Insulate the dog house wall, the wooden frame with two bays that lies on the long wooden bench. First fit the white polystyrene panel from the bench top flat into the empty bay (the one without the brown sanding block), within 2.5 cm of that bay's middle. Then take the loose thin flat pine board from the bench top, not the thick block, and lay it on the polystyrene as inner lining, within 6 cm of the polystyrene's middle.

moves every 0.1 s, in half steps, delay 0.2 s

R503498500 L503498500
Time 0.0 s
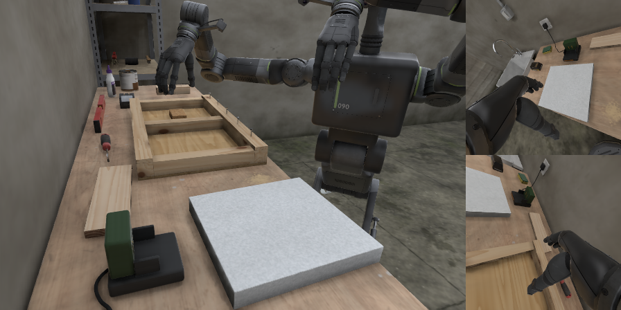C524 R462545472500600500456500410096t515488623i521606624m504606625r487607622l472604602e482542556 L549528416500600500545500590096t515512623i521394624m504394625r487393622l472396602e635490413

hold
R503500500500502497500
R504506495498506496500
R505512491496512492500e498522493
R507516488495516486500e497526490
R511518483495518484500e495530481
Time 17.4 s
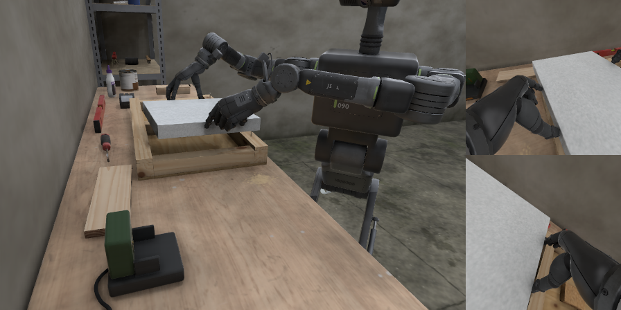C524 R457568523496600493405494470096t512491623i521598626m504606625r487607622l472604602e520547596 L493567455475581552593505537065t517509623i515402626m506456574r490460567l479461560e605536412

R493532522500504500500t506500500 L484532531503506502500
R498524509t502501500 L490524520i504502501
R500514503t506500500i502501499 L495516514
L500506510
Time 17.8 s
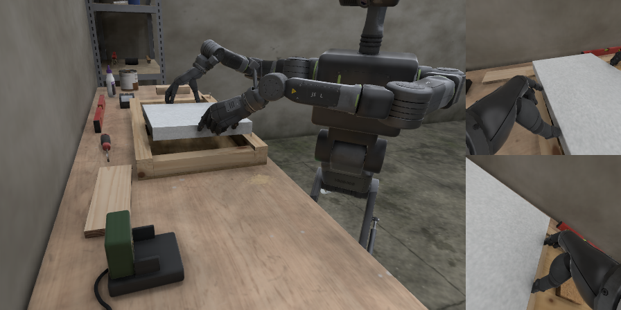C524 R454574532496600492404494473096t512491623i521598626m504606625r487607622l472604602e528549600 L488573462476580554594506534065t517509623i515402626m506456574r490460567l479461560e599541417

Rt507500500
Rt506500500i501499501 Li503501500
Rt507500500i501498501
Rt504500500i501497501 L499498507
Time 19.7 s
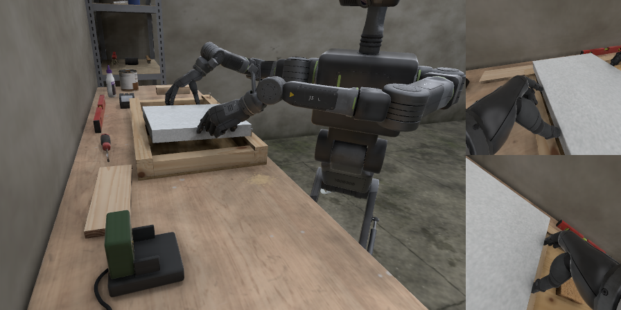C524 R454576533495600493404493473095t512491622i521597626m504606625r487607622l472604602e530550600 L487575463475580554594506534065t517509623i515403626m506456574r490460567l479461560e598542418

Ri502499501 Li503501500
Lt500499500i503500500
Rt504501500i501499500 Li503500500
Rt501501500i501500500 Li503499500
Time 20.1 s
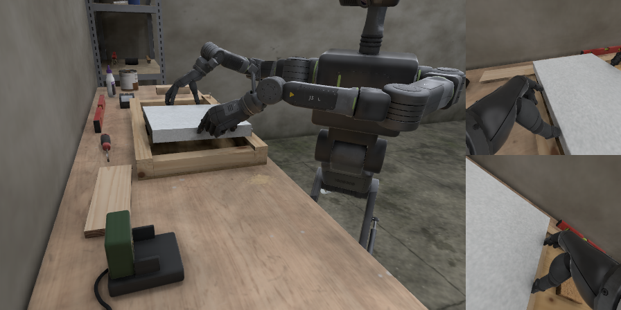C524 R454576533495600493404493473096t512491623i521597626m504606625r487607622l472604602e530550600 L487575463475580554594506534064t517509623i515404626m506456574r490460567l479461560e598542418

Rt506501500i501501499
Rt506500500
Rt506500500i502501500 Lt502500500
Rt507500500i502500500 Lt502501500
Rt506500500i502499501
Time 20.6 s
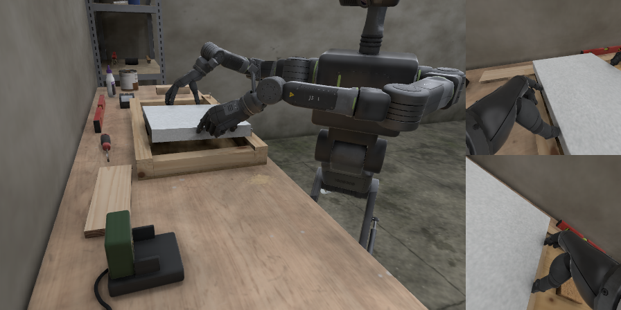C524 R454576532495600493404493473095t512492623i520597626m504606625r487607622l472604602e530550600 L487575463475580554594506534064t516508623i515401625m506456574r490460567l479461560e598542418

Rt504500500i502500500
Rt506500500i502500500
Lt502500500
Rt506500500
Rt504500500
Rt506500500
Li503502501
Ri502499500
hold
Ri502499501
Ri502497501
Ri502498501 Li503501500
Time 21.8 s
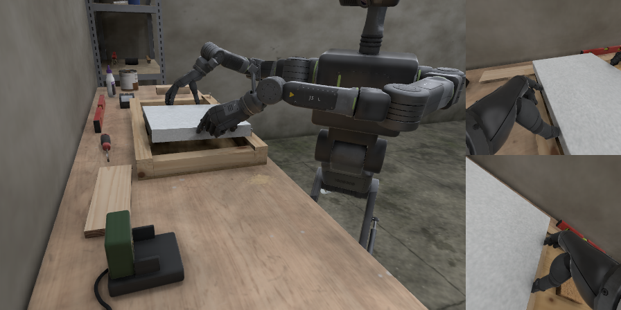C524 R454576533495600493404493473095t513492623i521597626m504606625r487607622l472604602e530550600 L487575463475580554594506533065t517508623i515401626m506456574r490460567l479461560e598542418

Ri502499500
Rt505500501 Li503500500
Rt506500500i502500500
Rt505500500 Li503501501
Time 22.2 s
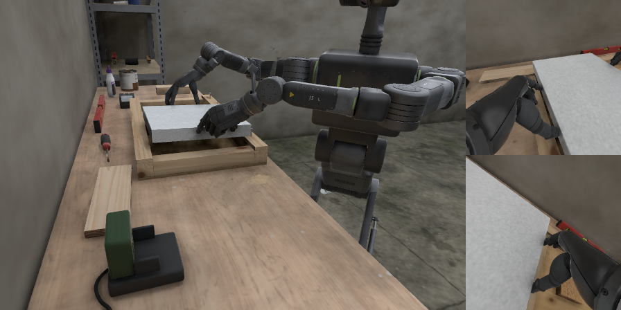C524 R454576533495600493404493473095t513491622i521597627m504606625r487607622l472604602e530550600 L488575463476580554594506533065t517508623i515401626m506456574r490460567l479461560e598542418

Ri501501500 Li503502501
Rt506500500
Rt502501500
Rt506500500
Rt502500500
Rt507500500i502501500
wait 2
Ri502501499
hold
Rt505500500i502502499
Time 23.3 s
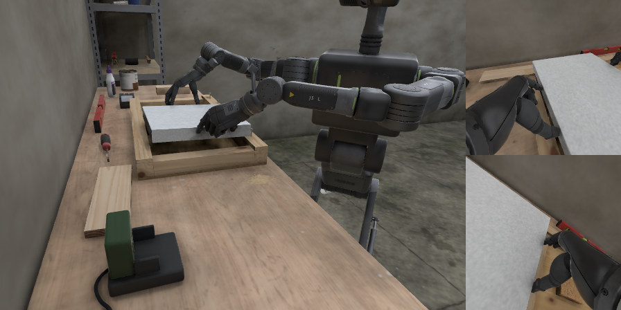C524 R454576532495600493404493473096t512492622i521599626m504606625r487607622l472604602e530550600 L487575463475580554594506533065t517508623i515401626m506456574r490460567l479461560e598542418

Rt506500500i502501500 Li503502501
Rt504500500i502499501
Rt506499500
Ri502499500
hold
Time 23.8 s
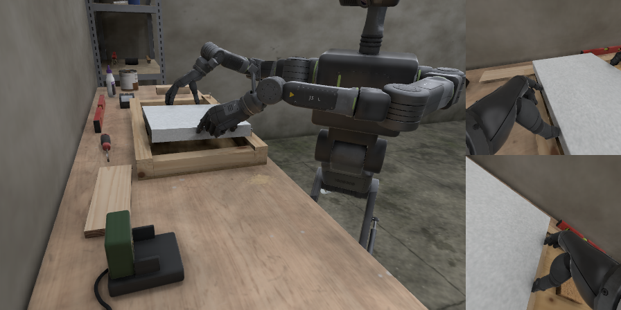C524 R454576533495600493404493473095t512493623i521599626m504606625r487607622l472604602e530550600 L487575463475580554594506533065t517508623i515401626m506456574r490460567l479461560e598542418

Li503501500
Rt504500500i502499501
Rt506500500i502498501 Li503500500
Ri502499501
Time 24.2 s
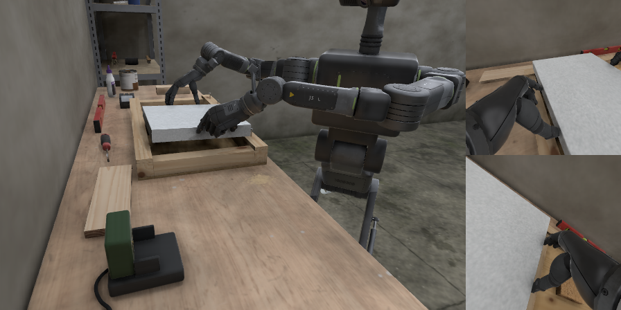C524 R454576533495600493404493473095t513492623i521598626m504606625r487607622l472604602e530550600 L487575463475580554594506533065t517508623i515401626m506456574r490460567l479461560e598542418

Ri502499500 Li503501501
Rt505500500i501500500 Li503502501
hold
Rt502500500i501501500
hold
Rt507500500
Ri502501499 L501500506
R505500494499502502500 L498502503500504503500
R506506492i502502499e501512498 L496508502499506504500
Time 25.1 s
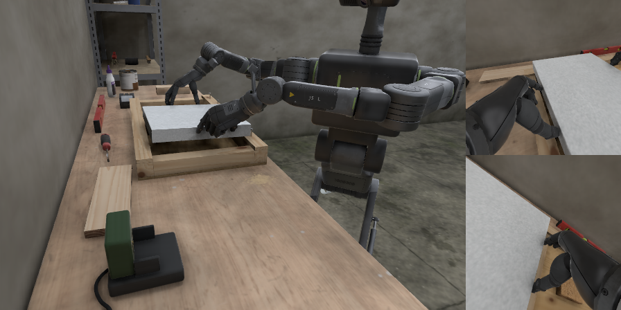C524 R454576532495600493404493473095t512492622i520598626m504606625r487607622l472604602e530550600 L487575463475580554594506533065t517508623i515401626m506456574r490460567l479461560e598542418

R508510493498504503500i502502500 L496512502499506504500e491510508
R508514493t506499500i502501500 L496516502500506503500
R506516492499502502500t505499500i502499500 L499518504
R505516494t506499500i501499500 L502518507
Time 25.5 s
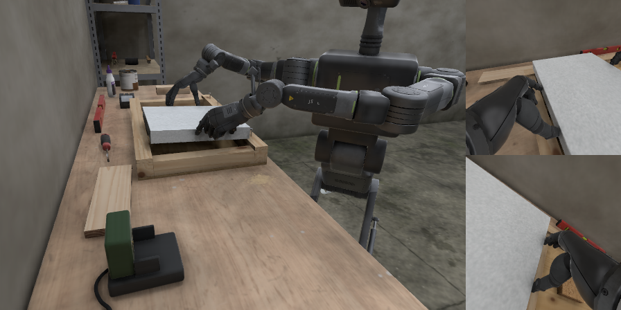C524 R454577532494599492404492475095t512492623i521599626m504606625r487607622l472604602e531552600 L487577462475580554594508532065t517508623i515401626m506456574r490460567l479461560e598544418

R505512496t504500500i501499500 L503514510
R506506499t506500500i501499501 L503508512
R507502501i501498501 L505504514
R506500499500500500500 L505502514
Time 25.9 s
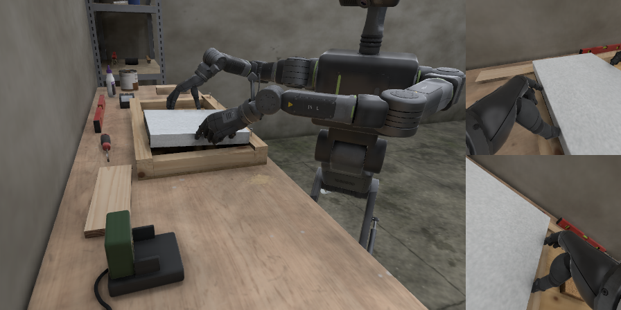C524 R455580533493599492403491476095t513492622i521598626m504606625r487607622l472604602e532552601 L486580462475580555595508531065t517508623i515401626m506456574r490460567l479461560e598546419

R505502496501500498500t502500500i501497500 L503504510503502500500
R504504495504500495500 L501508508505502496500
R502506494504500495500t506500500 L499512507506502495500
R501508493504500495500t505499500i501498501 L499514507505502496500
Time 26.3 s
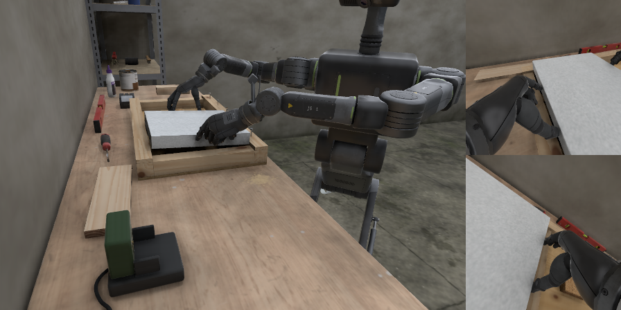C524 R455581534493599492403492476095t513492622i521597626m504606625r487607622l472604602e533552601 L487581463475580555595508531065t517508623i516400625m506456574r490460567l479461560e598546419

R502508491504500495500t506499500 L499514507505502496500
R502512491t502500500i501498501 L501514506
R502516491501500498500t506500500 L499518504501502498500
R502518491e494512495 L499518504
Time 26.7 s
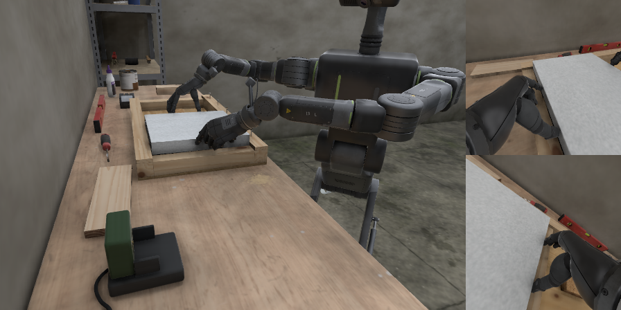C524 R455583533497600495403496476095t512492622i521596626m504606625r487607622l472604602e531551601 L487584463478579558595504531065t517508623i516400625m506456574r490460567l479461560e597549420

R502514491t502501500i501499500e495510496 L499514504
R503508492t506500500 L501508506i502503501
Ri501500500
Rt507500501
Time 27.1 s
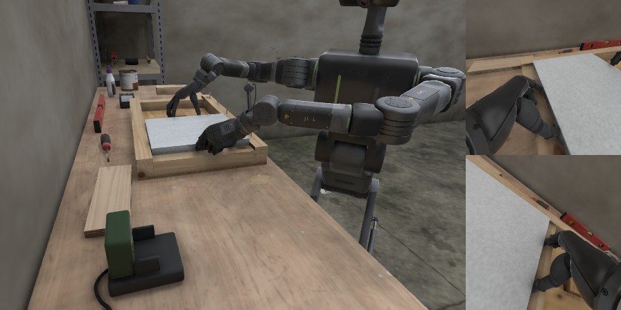C524 R455587533498600496403497476095t512491622i521595627m504606625r487607622l472604602e530552600 L486588463479579558595502531065t517509623i516401625m506456574r490460567l479461560e597551421

hold
R503498492
Rt504501500i502501500
Rt506501500
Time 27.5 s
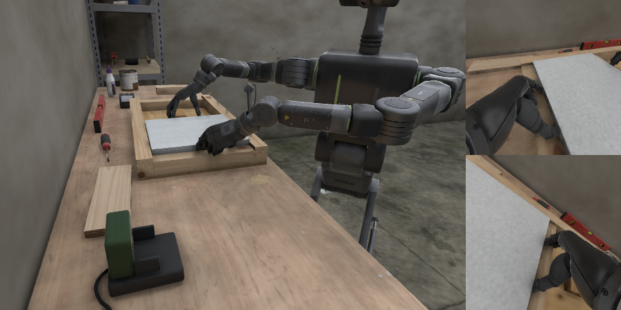C524 R455588533498600496403497476095t512491622i520596627m504606625r487607622l472604602e530552600 L486588463479579558595503531065t517509623i516401626m506456574r490460567l479461560e597551421

hold
Rt505500500i501501500
Rt506500500 Li503502500
Rt504500500
Ri501501499
Rt507500500i501502499
Li502504502
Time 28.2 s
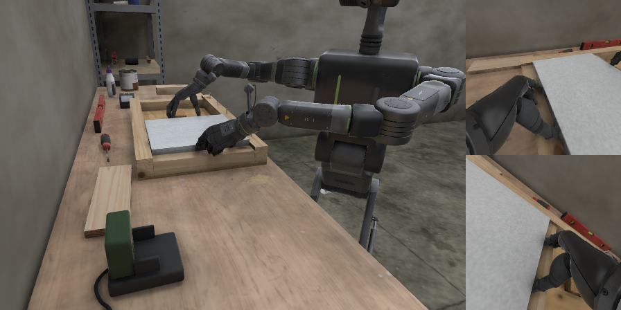C524 R455588533498600496403497476095t512492623i521597627m504606625r487607622l472604602e530552600 L486588463479579558595503531065t517509623i515401625m506456574r490460567l479461560e597551421

Li502505502
hold
R503498492500500500500t505500500i502501500 Li502505501
Rt506499500i502500500
